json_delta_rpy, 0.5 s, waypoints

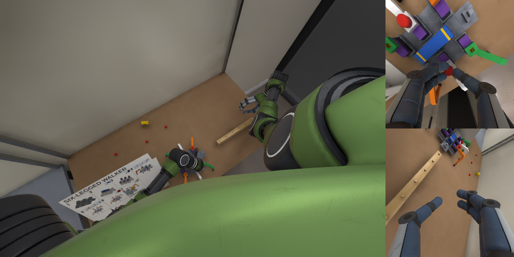R 426 -457 183, 1 81 -59, 44 53 73, 27, tips 0 -22 146, 12 21 147, -12 22 147. L 204 -71 102, 0 0 -100, -49 -87 0, 8, tips 0 14 145, 12 -10 146, -12 -12 146. Base. Camera 87 -20 1006, 36 -12 -93, -32 -95 0

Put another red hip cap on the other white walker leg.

{"right": {"position": {"x": 0.1, "y": 0.0, "z": 0.0}, "thumb": {"thumb_x": 0.0, "thumb_y": 0.5, "thumb_z": -0.6}, "index": {"index_x": 0.0, "index_y": 0.1, "index_z": 0.0}, "middle": {"middle_x": 0.0, "middle_y": 0.1, "middle_z": -0.1}}, "left": {"position": {"x": -1.1, "y": 1.2, "z": -9.3}, "rotation": {"roll": 0.5, "pitch": -0.1, "yaw": -0.5}, "grip": 0.00, "thumb": {"thumb_x": 0.0, "thumb_y": -7.1, "thumb_z": -2.8}, "index": {"index_x": 0.0, "index_y": 5.5, "index_z": -1.8}, "middle": {"middle_x": 0.0, "middle_y": 6.5, "middle_z": -2.2}}, "base": {"forward": 0.1, "left": 0.1, "turn_left": 0.0}}
